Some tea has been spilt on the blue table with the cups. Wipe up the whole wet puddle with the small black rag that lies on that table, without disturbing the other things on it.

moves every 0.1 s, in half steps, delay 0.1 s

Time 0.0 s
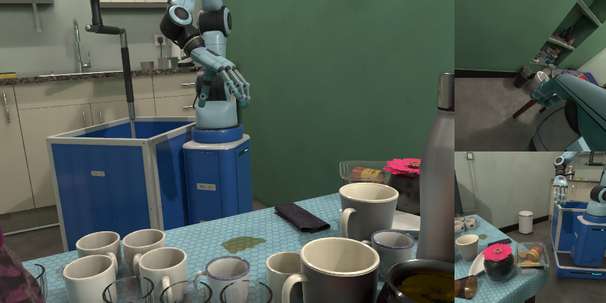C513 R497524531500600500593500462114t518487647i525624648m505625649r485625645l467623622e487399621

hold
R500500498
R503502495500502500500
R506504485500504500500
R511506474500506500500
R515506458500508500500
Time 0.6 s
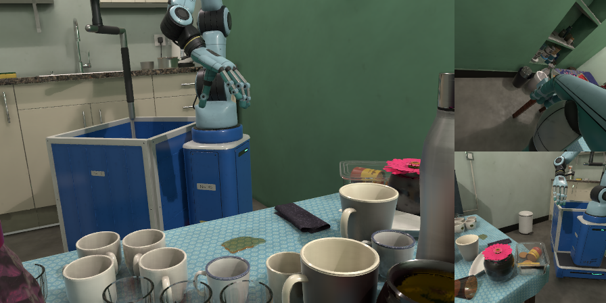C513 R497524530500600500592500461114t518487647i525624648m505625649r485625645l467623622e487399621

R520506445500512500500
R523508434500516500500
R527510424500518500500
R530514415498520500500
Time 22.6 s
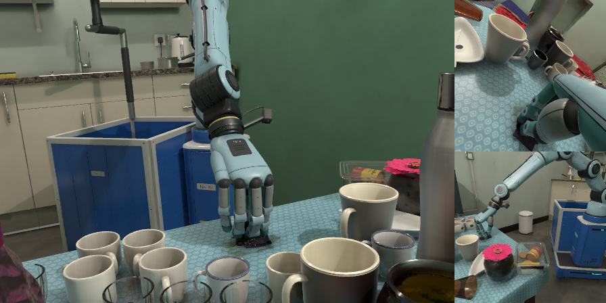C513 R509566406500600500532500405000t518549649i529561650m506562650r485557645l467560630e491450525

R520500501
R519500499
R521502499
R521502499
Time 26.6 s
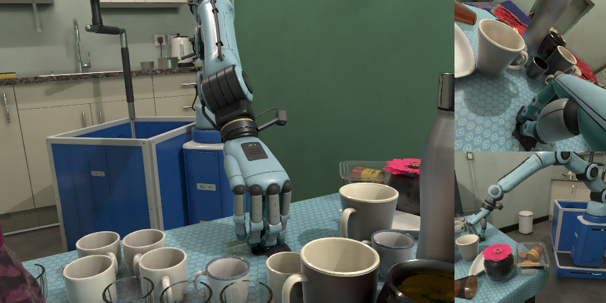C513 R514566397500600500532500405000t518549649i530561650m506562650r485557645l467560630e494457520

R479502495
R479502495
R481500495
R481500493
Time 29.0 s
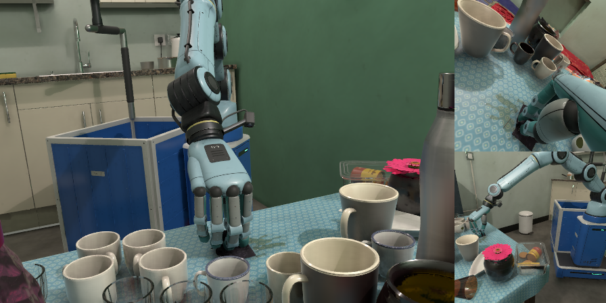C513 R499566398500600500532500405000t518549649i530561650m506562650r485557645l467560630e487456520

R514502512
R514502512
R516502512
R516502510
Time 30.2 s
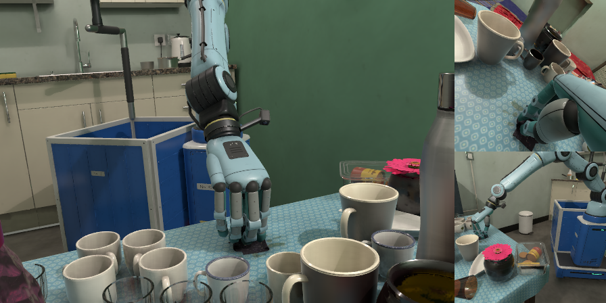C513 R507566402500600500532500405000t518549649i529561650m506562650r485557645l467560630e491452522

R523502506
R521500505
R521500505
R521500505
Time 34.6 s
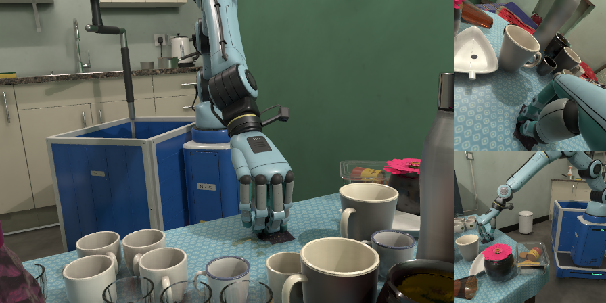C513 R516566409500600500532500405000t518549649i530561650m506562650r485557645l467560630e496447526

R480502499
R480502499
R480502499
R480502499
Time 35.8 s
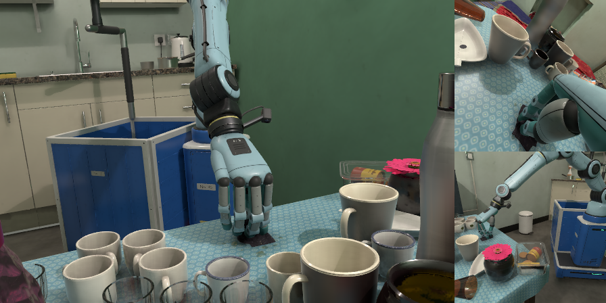C513 R508566408500600500532500405000t518549649i530561650m506562650r485557645l467560630e491448525

R481502495
R481502495
R480502497
R480502497
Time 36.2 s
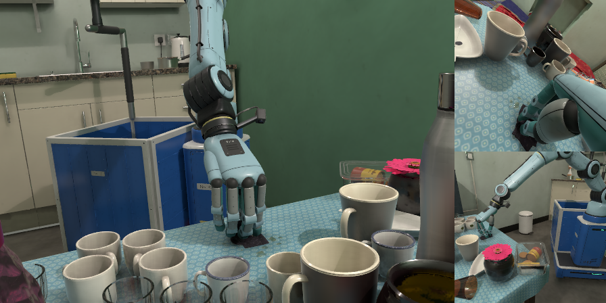C513 R505566407500600500532500405000t518549649i530561650m506562650r485557645l467560630e490449525

R478502497
R479502495
R479502495
R479502493
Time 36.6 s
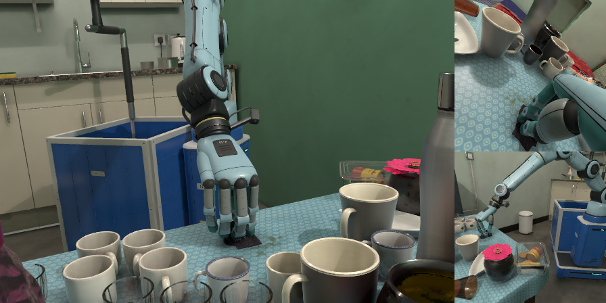C513 R502566406500600500532500405000t518549649i530561650m506562650r485557645l467560630e488449525

R481502493
R482502491
R486502490
R486502488
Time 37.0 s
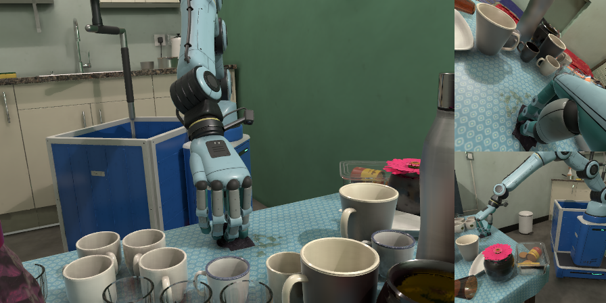C513 R499566405500600500532500405000t518549649i530561650m506562650r485557645l467560630e487450524

R487502484
R488502483
R492502482
R496502484
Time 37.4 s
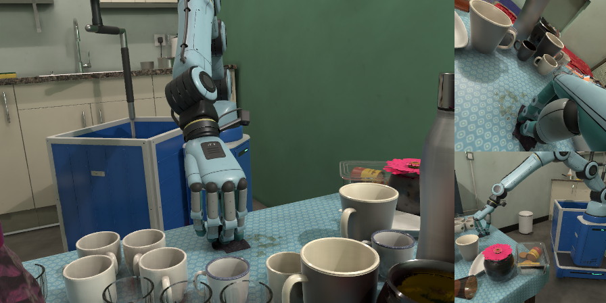C513 R497566403500600500532500405000t518549649i530561650m506562650r485557645l467560630e486452523

R503502486
R510502486
R514502487
R517502490
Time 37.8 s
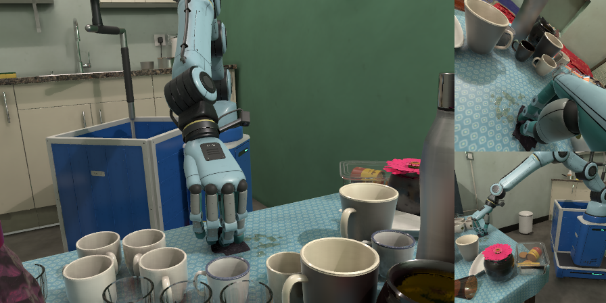C513 R498566401500600500532500405000t518549649i530561650m506562650r485557645l467560630e486453522

R518502494
R519502497
R520502501
R522502503
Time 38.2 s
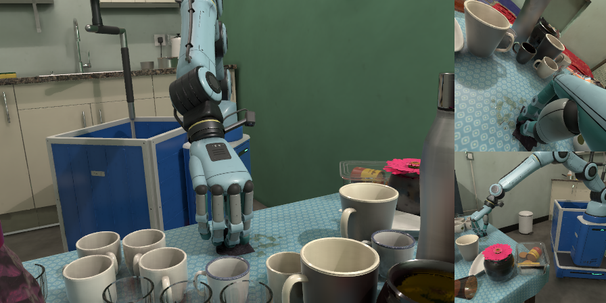C513 R500566400500600500532500405000t518549649i530561650m506562650r485557645l467560630e487454521

R521502505
R521502505
R521502505
R521502505
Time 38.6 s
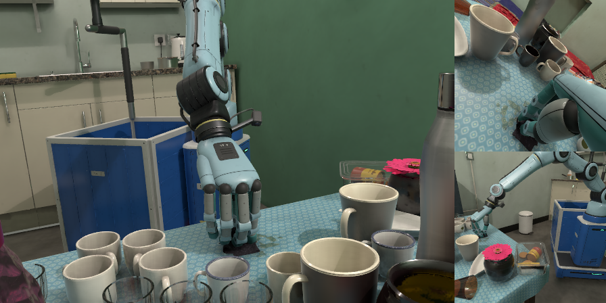C513 R503566400500600500532500405000t518549649i530561650m506562650r485557645l467560630e489454521

R521502505
R519502505
R521502505
R522502503
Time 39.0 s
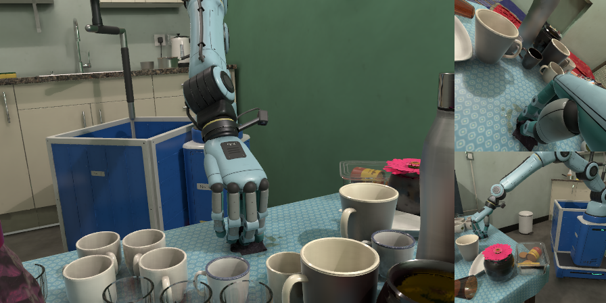C513 R506566401500600500532500405000t518549649i530561650m506562650r485557645l467560630e490453522

R521502505
R519502505
R519502505
R519502505
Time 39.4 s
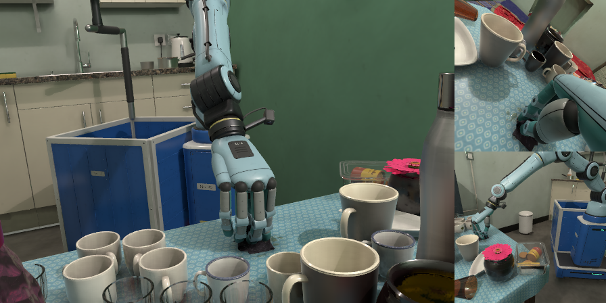C513 R509566402500600500532500405000t518549649i530561650m506562650r485557645l467560630e492453522

R519502505
R519502505
R519502505
R521502505
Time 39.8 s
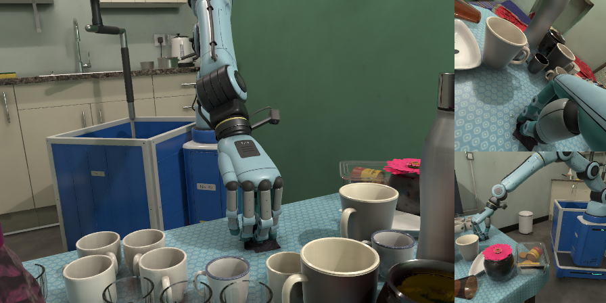C513 R512566402500600500532500405000t518549649i530561650m506562650r485557645l467560630e493452522

R521502505
R521502505
R521502505
R519502505
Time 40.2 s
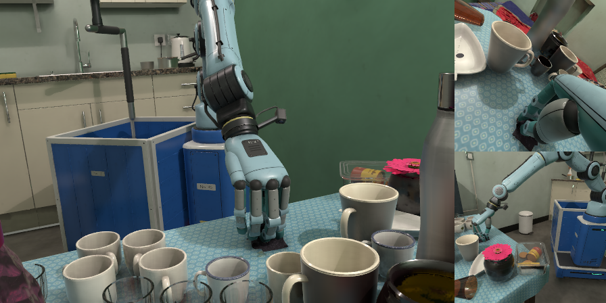C513 R515566403500600500532500405000t518549649i530561650m506562650r485557645l467560630e495452523

R522502503
R522502503
R520502503
R517502504
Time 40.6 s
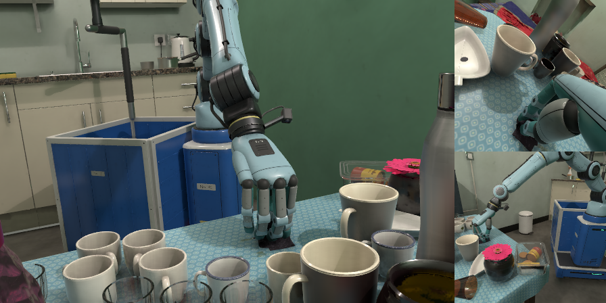C513 R518566404500600500532500405000t518549649i530561650m506562650r485557645l467560630e496452523

R514502503
R510502502
R506502501
R504502501
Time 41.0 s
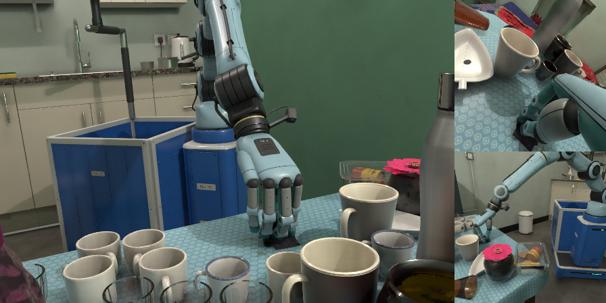C513 R520566404500600500532500405000t518549649i530561650m506562650r485557645l467560630e497451523

hold
hold
hold
R500502498
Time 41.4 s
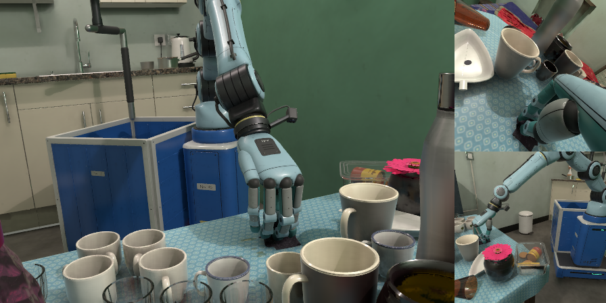C513 R520566404500600500532500405000t518549649i530561650m506562650r485557645l467560630e498451523

R501502496
R500502494
R499502489
R495502486
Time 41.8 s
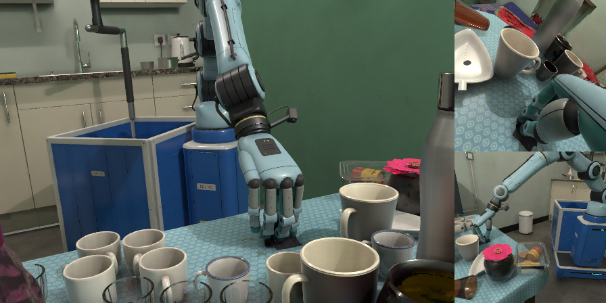C513 R520566403500600500532500405000t518549649i530561650m506562650r485557645l467560630e498452523

R494502484
R492502482
R490502481
R488502483
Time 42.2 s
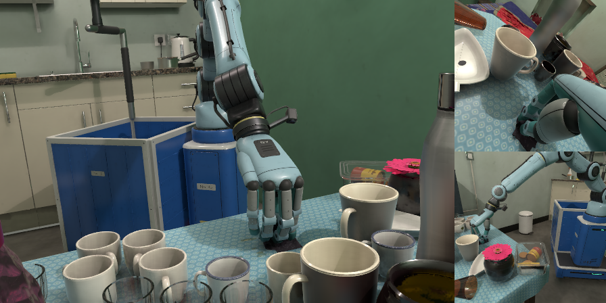C513 R519566401500600500532500405000t518549649i530561650m506562650r485557645l467560630e497453522

R487504484
R485504486
R485502486
R483502485
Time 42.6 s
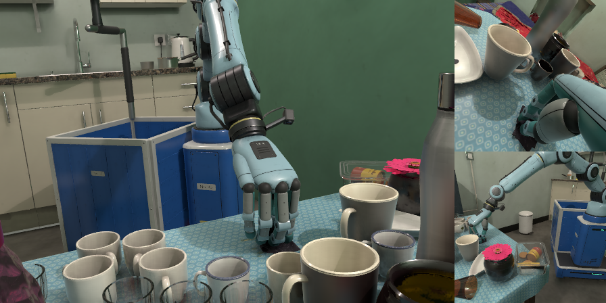C513 R517566399500600500532500405000t518549649i530561650m506562650r485557645l467560630e496455520

R483502487
R483502487
R482502489
R480502489
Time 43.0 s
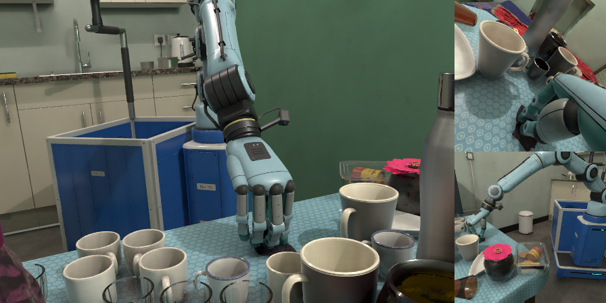C513 R515566397500600500532500405000t518549649i530561650m506562650r485557645l467560630e495457519

R480502491
R480502491
R480502491
R480502489
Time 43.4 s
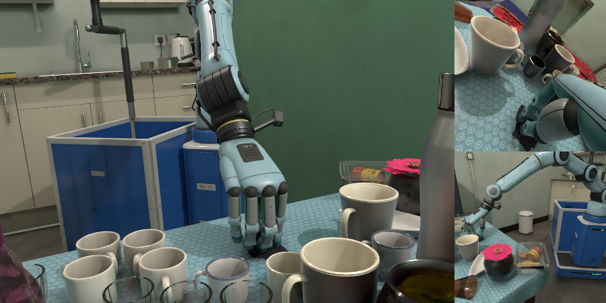C513 R512566395500600500532500405000t518549649i530561650m506562650r485557645l467560630e493458519

R480502489
R480502491
R479502493
R477502494
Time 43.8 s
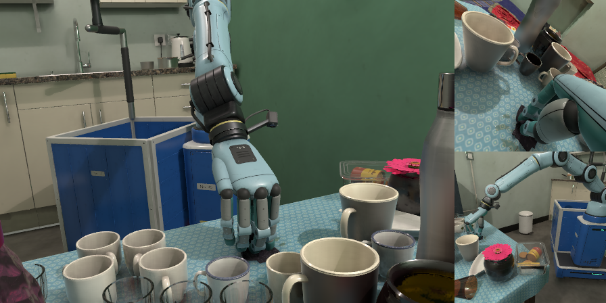C513 R509566393500600500532500405000t518549649i530561650m506562650r485557645l467560630e492460518

R477502494
R476502496
R480502499
R481502501
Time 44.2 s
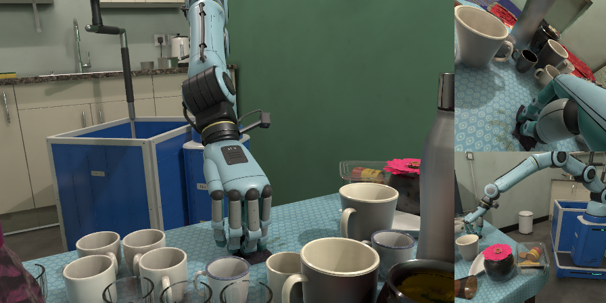C513 R505566393500600500532500405000t518549649i530561650m506562650r485557645l467560630e490460517

R482502506
R482502508
R481502510
R481502510
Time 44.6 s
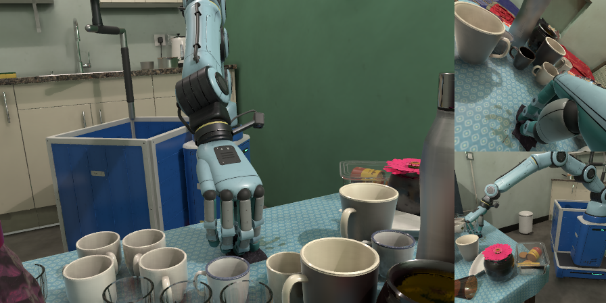C513 R503566393500600500532500405000t518549649i530561650m506562650r485557645l467560630e489460518

R483502510
R486502513
R490502516
R493502521
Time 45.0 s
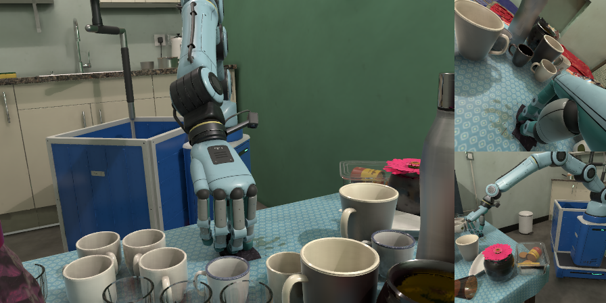C513 R500566395500600500532500405000t518549649i530561650m506562650r485557645l467560630e487459518

R497502522
R500502523
R502502523
R507502522
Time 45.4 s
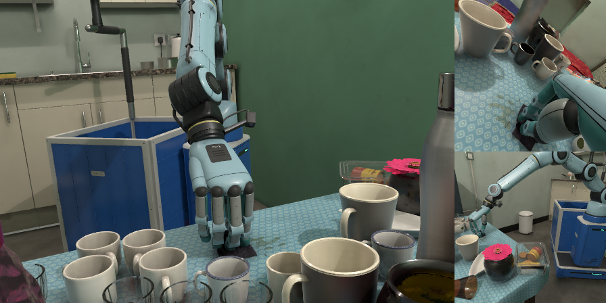C513 R500566398500600500532500405000t518549649i530561650m506562650r485557645l467560630e487456520

R507502522
R509502521
R509502521
R512502519
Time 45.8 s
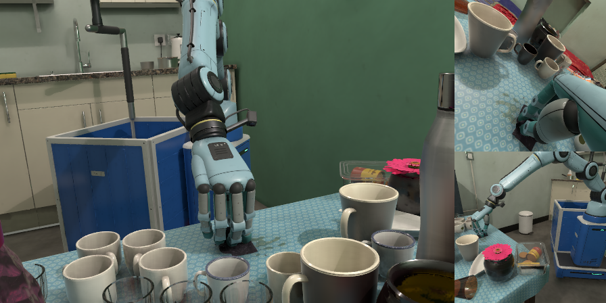C513 R501566401500600500532500405000t518549649i530561650m506562650r485557645l467560630e487453522

R512502519
R512502517
R513504514
R516502510
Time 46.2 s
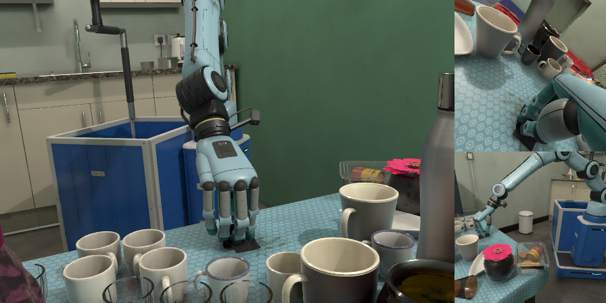C513 R502566404500600500532500405000t518549649i530561650m506562650r485557645l467560630e488451523

R518502509
R519502507
R522502503
R522502501
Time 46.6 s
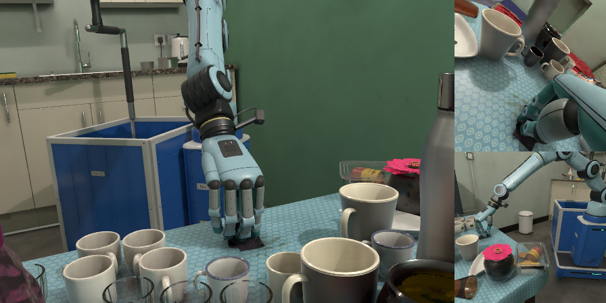C513 R505566405500600500532500405000t518549649i530561650m506562650r485557645l467560630e489450524

R525502500
R525502500
R522502501
R522502501
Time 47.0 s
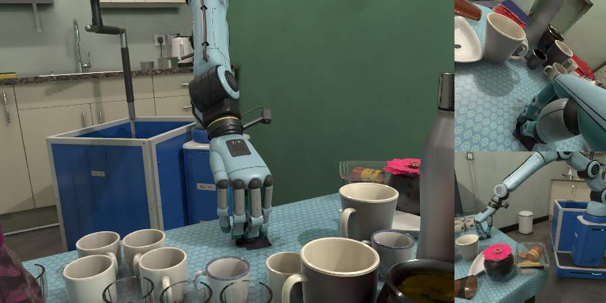C513 R508566405500600500532500405000t518549649i530561650m506562650r485557645l467560630e491450524

R521502499
R523502500
R521502497
R523502498500500500500
